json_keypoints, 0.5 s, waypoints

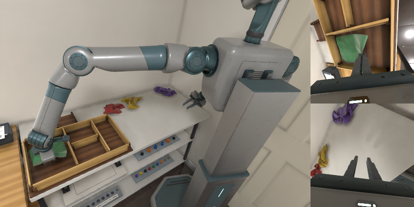R 494 -28 79, 47 33 -82, -43 -72 -54, 34. L 75 881 91, 38 18 -91, -83 -37 -42, 3. Base. Camera -566 563 855, 79 -24 -56, -21 -97 12
{"right": {"points": [437.3, -67.6, 177.4, 505.6, -8.6, 93.8, 482.1, -47.8, 64.6]}, "left": {"points": [28.9, 860.4, 199.3, 65.4, 877.1, 85.6, 84.7, 885.8, 95.5]}, "base": [0.0, 0.0, 0.000]}

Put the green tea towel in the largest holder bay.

{"right": {"points": [438.3, -67.8, 177.9, 505.9, -9.1, 93.4, 482.3, -48.6, 64.6]}, "left": {"points": [19.2, 856.4, 174.0, 46.7, 869.5, 57.5, 63.9, 877.2, 64.2]}, "base": [-0.1, 0.5, 0.000]}
